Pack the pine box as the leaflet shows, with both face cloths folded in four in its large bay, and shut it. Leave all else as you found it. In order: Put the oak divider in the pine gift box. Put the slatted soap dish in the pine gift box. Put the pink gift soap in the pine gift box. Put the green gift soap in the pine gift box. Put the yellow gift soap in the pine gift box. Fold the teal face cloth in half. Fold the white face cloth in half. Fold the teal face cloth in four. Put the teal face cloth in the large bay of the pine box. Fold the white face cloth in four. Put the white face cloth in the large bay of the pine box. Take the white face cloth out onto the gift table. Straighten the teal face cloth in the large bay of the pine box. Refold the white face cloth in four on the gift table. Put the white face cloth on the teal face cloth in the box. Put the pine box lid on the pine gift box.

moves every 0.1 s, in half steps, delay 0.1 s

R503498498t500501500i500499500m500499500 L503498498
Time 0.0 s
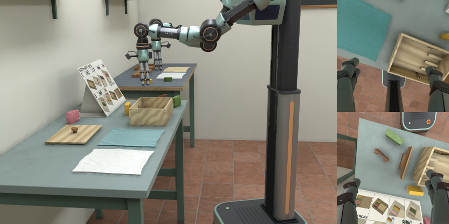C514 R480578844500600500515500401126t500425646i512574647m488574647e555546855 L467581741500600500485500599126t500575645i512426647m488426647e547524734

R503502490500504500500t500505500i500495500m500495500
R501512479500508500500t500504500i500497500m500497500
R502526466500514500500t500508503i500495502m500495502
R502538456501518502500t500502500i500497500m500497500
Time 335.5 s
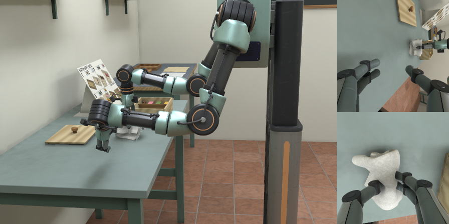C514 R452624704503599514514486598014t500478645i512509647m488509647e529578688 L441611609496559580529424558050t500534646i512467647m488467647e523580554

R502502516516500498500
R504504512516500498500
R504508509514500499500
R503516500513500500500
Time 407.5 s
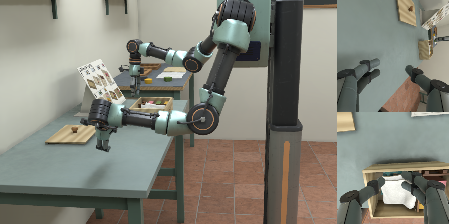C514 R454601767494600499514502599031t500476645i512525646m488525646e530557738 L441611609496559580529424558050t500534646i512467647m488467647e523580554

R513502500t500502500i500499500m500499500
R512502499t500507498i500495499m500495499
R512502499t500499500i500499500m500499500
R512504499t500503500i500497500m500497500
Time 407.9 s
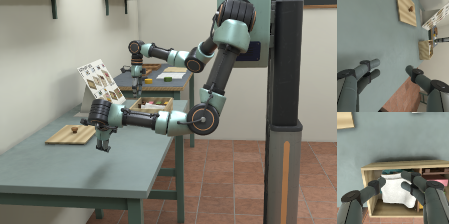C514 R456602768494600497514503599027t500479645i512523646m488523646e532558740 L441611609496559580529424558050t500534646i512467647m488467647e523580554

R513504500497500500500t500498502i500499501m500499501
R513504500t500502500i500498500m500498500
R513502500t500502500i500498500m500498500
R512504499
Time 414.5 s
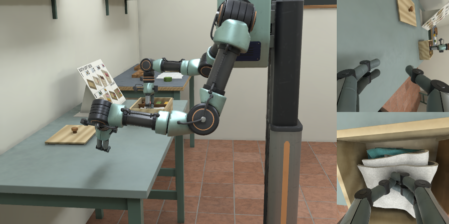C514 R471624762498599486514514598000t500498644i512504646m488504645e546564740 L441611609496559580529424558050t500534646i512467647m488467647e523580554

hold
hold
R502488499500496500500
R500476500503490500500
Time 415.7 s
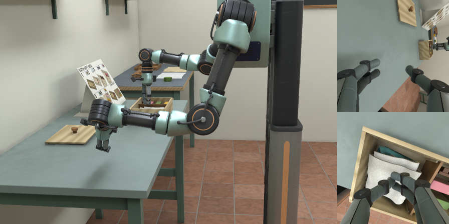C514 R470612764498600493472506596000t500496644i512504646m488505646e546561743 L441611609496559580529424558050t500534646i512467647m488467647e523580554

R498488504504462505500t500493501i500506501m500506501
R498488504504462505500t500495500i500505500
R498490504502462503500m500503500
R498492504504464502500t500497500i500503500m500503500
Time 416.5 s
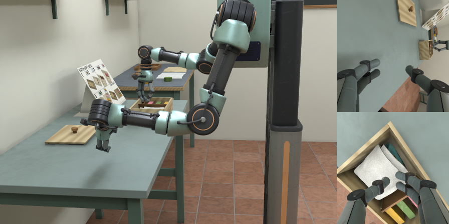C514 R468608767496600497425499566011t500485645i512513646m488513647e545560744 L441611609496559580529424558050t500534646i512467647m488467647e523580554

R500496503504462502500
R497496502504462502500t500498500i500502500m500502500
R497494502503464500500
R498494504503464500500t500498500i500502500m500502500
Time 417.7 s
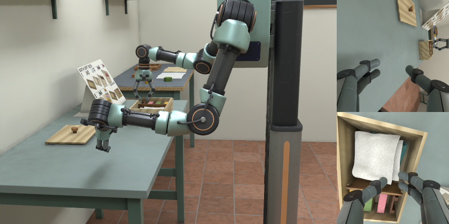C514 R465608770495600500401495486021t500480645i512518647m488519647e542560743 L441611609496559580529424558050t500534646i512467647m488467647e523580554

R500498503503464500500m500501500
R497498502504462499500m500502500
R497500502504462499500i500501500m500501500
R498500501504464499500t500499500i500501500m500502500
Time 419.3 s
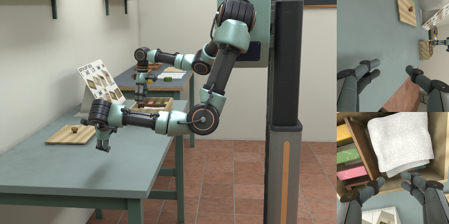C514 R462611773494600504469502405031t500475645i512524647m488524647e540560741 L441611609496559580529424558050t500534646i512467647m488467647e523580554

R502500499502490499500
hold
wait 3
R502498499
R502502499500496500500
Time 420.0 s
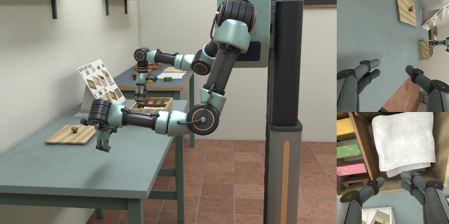C514 R462612773494600505475503403031t500475645i512524647m488524647e539561741 L441611609496559580529424558050t500534646i512467647m488467647e523580554

R500506500500494500500
R500508500500494500500
R500506500500494500500
R502506499501492502500
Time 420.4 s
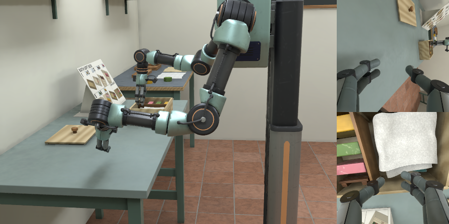C514 R461613773494600504479503402031t500475645i512524647m488524647e539561740 L441611609496559580529424558050t500534646i512467647m488467647e523580554

R502508499503494500500
R500508500502494499500
R499508498
R500508500500496500500
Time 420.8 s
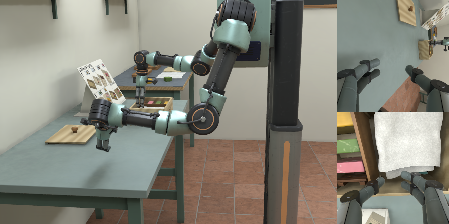C514 R461615774494600505484504401031t500475645i512524647m488524647e538561739 L441611609496559580529424558050t500534646i512467647m488467647e523580554

R503510500
R503510500
R502510499
R502508499
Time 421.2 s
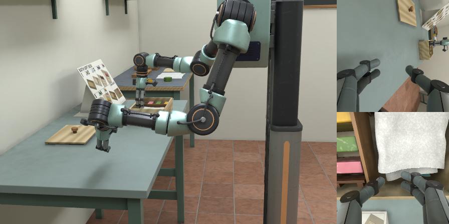C514 R461618774494600504485504401031t500475645i512524647m488524647e538561739 L441611609496559580529424558050t500534646i512467647m488467647e523580554

R502508499
R502508499498500501500
R500508497
R500508497
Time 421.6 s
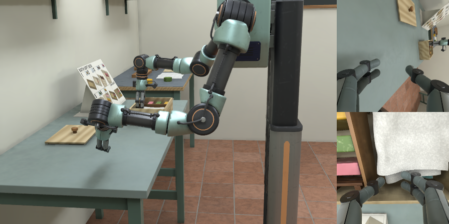C514 R461621774494600504486503401031t500475645i512524647m488524647e537562738 L441611609496559580529424558050t500534646i512467647m488467647e523580554

R502510499
R503508500
R502506499498500501500
R502502499
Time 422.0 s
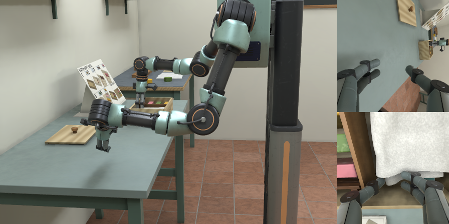C514 R461623774493600504485503401031t500475645i512524647m488524647e537562738 L441611609496559580529424558050t500534646i512467647m488467647e523580554

hold
hold
Rt500502499i500498499m500498499
R504500499t500507498i500494498m500494498
Rt500511497i500491498m500491498
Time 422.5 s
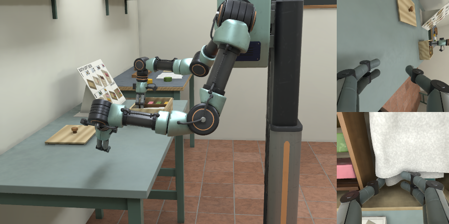C514 R461624774493600503486502401029t500476645i512523646m488523646e537562738 L441611609496559580529424558050t500534646i512467647m488467647e523580554

R504500502t500511497i500491498m500491498
R504498502499498498500t500509497i500492498m500492498
Rt500507498i500493498m500493498
R503496498500500500500t500505499i500494499m500495499
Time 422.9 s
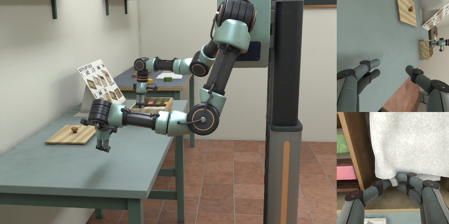C514 R461624774494600502486501401008t500488642i512514644m488513644e537562738 L441611609496559580529424558050t500534646i512467647m488467647e523580554

R502496499t500503500
Rt500503500i500496500m500497500
Ri500496499m500497500
R503496498t500504499i500495499m500497500
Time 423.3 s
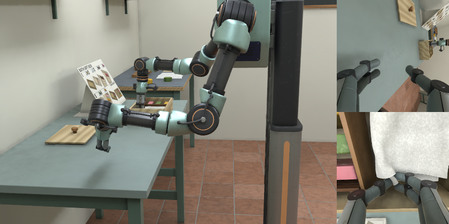C514 R461624774494600502486501401002t500491642i512511644m488509643e537562738 L441611609496559580529424558050t500534646i512467647m488467647e523580554

Rt500505499i500494499m500497500
hold
Rt500504499m500497500
Rt500506498i500493498m500496499
R501498502
Rt500507497i500492497m500496498
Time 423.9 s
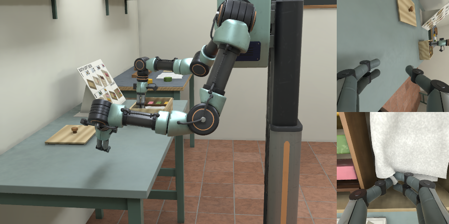C514 R461624774493600502486501401000t500492643i512510645m488507644e537562738 L441611609496559580529424558050t500534646i512467647m488467647e523580554

R500496500m500496498
hold
Rm500496499
hold
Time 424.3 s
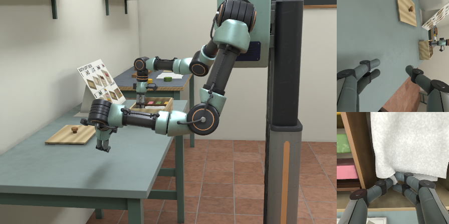C514 R461624775494600502486501401000t500493643i512510645m488504643e537562738 L441611609496559580529424558050t500534646i512467647m488467647e523580554

hold
Rt500507497i500491497
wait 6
R502498499503500500500
R503496500504500499500
R503496500507500500500
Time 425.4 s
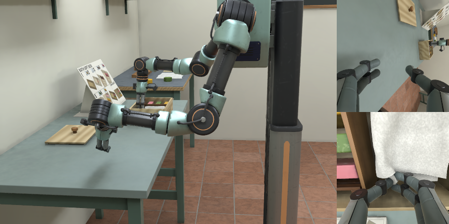C514 R461623775494600504486503401000t500493643i512510646m488503643e537562738 L441611609496559580529424558050t500534646i512467647m488467647e523580554

R504496502509500498500
R505498504509500498500
R505498504510502500500
R504498505512502499500
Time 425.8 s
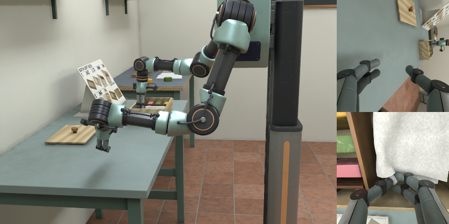C514 R461623776495599510486509401000t500493643i512510646m488503643e537563737 L441611609496559580529424558050t500534646i512467647m488467647e523580554

R502496503512500499500m500498500
R502494503512500499500
R502496503509500498500
R502496503509500498500t500508497i500491497
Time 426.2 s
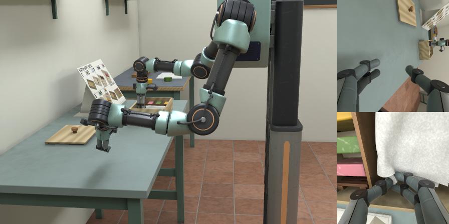C514 R462623777496598518485517403000t500493643i512510646m488502644e538564736 L441611609496559580529424558050t500534646i512467647m488467647e523580554

R504496505512500499500
R505496504512502499500
R504496502512502499500t500508496i500490496m500498499
R502494503512500499500
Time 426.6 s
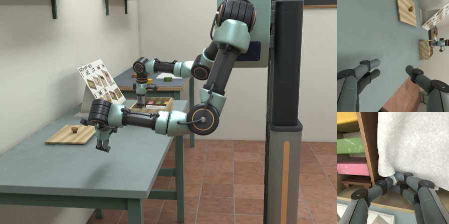C514 R462622778497597525485525404000t500493644i512510646m488502644e538565735 L441611609496559580529424558050t500534646i512467647m488467647e523580554

R501494504512500499500
R502494503509500498500
R502492503509500498500
R504492505509502498500
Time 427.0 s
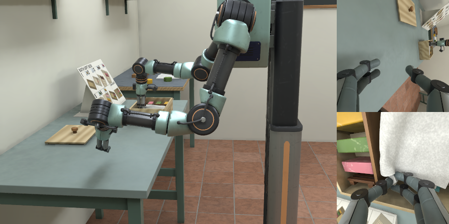C514 R462622779498595532485532406000t500493643i512510646m488501643e538567733 L441611609496559580529424558050t500534646i512467647m488467647e523580554

R506492505507502500500
R504492505506500501500
R502494503504500499500
R501496502
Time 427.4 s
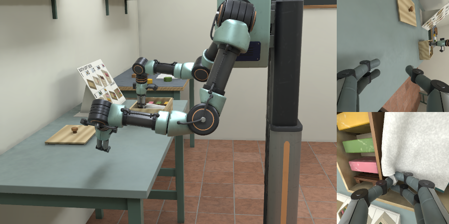C514 R463620781499593537485537408000t500493643i512510646m488501643e539567732 L441611609496559580529424558050t500534646i512467647m488467647e523580554

hold
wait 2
R502498499
R501500494501500502500t500506497i500491497m500500499
R499500488t500500499i500497499m500505502
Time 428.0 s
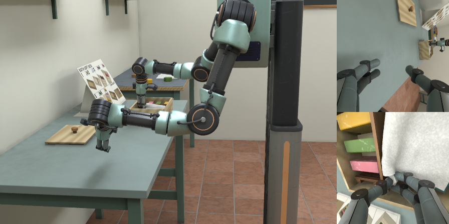C514 R463620781499593538485537408000t500493643i512510646m488501643e538567732 L441611609496559580529424558050t500534646i512467647m488467647e523580554

R499490488497498502500t500490501i500506500m500514503
R501476492494498502500t500492502i500504501m500512503
R499468496491500502500t500487502i500510501m500514502
R499468496488500501500t500494501i500506501m500507501
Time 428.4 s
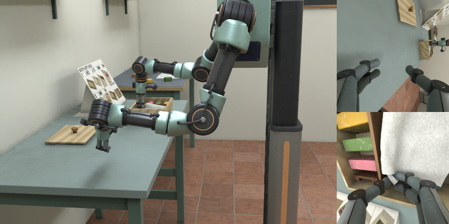C514 R462618779498593536485535408008t500487644i512513646m488511646e539567733 L441611609496559580529424558050t500534646i512467647m488467647e523580554

R498468494488500501500t500493500i500508500m500508500
R498470491488498501500t500497500i500504500m500504500
R499472486488498501500t500494500i500506500m500506500
R501476482488500501500t500496500i500504500
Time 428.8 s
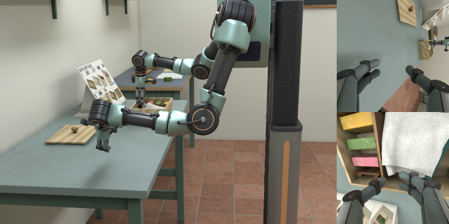C514 R461612778497596528485527405025t500478645i512521647m488520646e538564736 L441611609496559580529424558050t500534646i512467647m488467647e523580554

R503476480488500501500t500494500i500506500m500506500
R504476482488500501500t500497500i500503500m500504500
R503476480488500501500t500494500i500506500m500506500
R501478479488500501500t500496500i500504500m500504500
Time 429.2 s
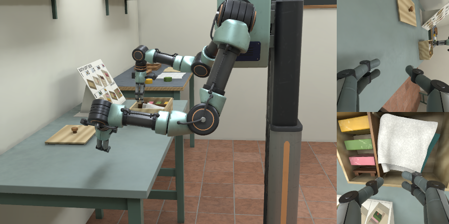C514 R461607774496598519485518403036t500473645i512526647m488526647e539563738 L441611609496559580529424558050t500534646i512467647m488467647e523580554

R501478479490498503500t500494500i500506500m500506500
R503476478491498502500t500497500i500503500m500504500
R503476478491500502500t500494500i500506500m500506500
R503476478491500502500t500496500i500504500m500504500
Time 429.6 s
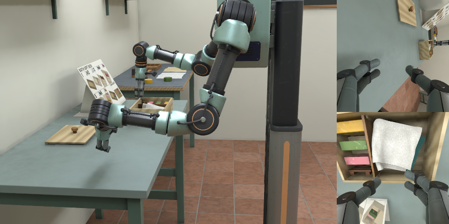C514 R461603769494599512486511402047t500467645i512532647m488532647e539561740 L441611609496559580529424558050t500534646i512467647m488467647e523580554

R503476478492500503500t500493500i500507500m500506500
R503478478492500503500t500497500i500504500m500504500
R505480476491500502500t500494500i500506500m500506500
R505482476492498503500t500497500m500504500
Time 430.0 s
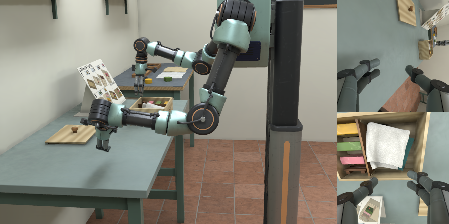C514 R461598764492600506485505401059t500461645i512537647m488537647e541560741 L441611609496559580529424558050t500534646i512467647m488467647e523580554

R502486483t500495500i500505500m500505500
R502490489497500500500
R500492493497500500500
hold
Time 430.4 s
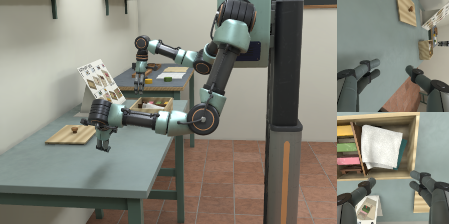C514 R461595761491600502486501401068t500457645i512542647m488542647e541560742 L441611609496559580529424558050t500534646i512467647m488467647e523580554

hold
R504498499
R504498499500502500500t500501500i500499500m500499500
R503500500498508501500t500505500i500497500m500497500
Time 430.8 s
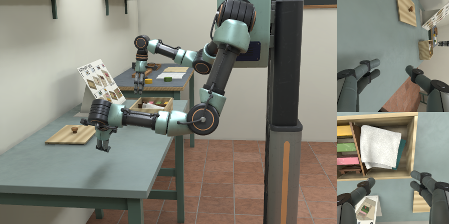C514 R461595760491600501486500401070t500456645i512543647m488543647e541560742 L441611609496559580529424558050t500534646i512467647m488467647e523580554

R501502502498518501500t500503500
R502504503497528500500t500504500i500497500m500497500
R504506502497534500500i500497500m500497500
R504506502497536500500t500503500
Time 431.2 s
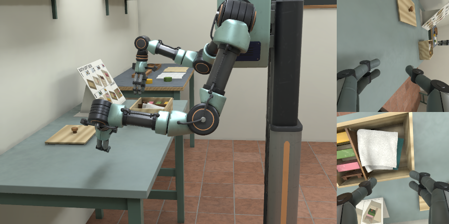C514 R461596761491600501471498404063t500460645i512540647m488540647e541560742 L441611609496559580529424558050t500534646i512467647m488467647e523580554

R504506502497536500500t500507499i500494499m500494499
R504504502496536501500t500501500i500499500m500499500
R504504502496538501500t500505500i500496500m500496500
R505506504497538500500t500501500
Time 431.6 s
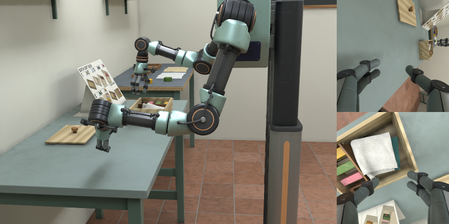C514 R462598762492600501446496416055t500464645i512537646m488536646e542560742 L441611609496559580529424558050t500534646i512467647m488467647e523580554

R504506505497536500500t500504500
R502504503497536500500t500502500i500497500m500497500
R502504503497536500500t500503500
R504504502497536500500t500507499i500494499m500494499
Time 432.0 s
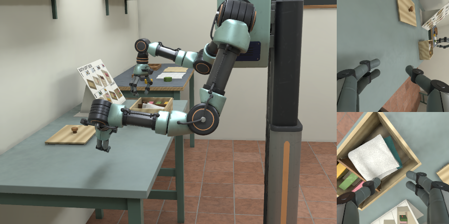C514 R462600763492600501424495435049t500467645i512534647m488533647e542560742 L441611609496559580529424558050t500534646i512467647m488467647e523580554

R504504502497536500500t500504500i500495500m500495500
R502504503497536500500i500497500m500498500
R501504504496536501500t500505499i500495499m500495499
R502504503496536501500t500501500i500499500m500499500
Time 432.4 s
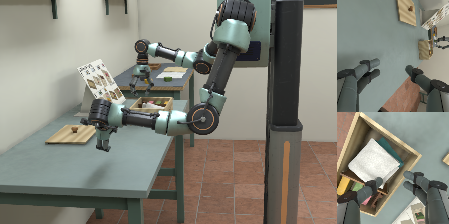C514 R463601764493600500409494458040t500472645i512529646m488529646e542560742 L441611609496559580529424558050t500534646i512467647m488467647e523580554

R505504504497536500500t500504500i500497500m500497500
R505504504496536498500t500501501
R504504502494536499500t500501500m500499500
R503504500496536501500t500505498i500495499m500495499
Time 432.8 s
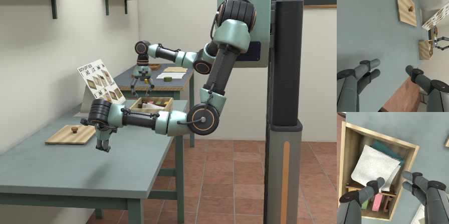C514 R463603765493600499401493485034t500475645i512526646m488526646e542560742 L441611609496559580529424558050t500534646i512467647m488467647e523580554

R504504502497536500500t500503500i500496500m500496500
R505502504496536498500i500496501
R502502503496536498500t500502502i500497501m500497501
R502502503496536498500t500502501i500497501m500497501
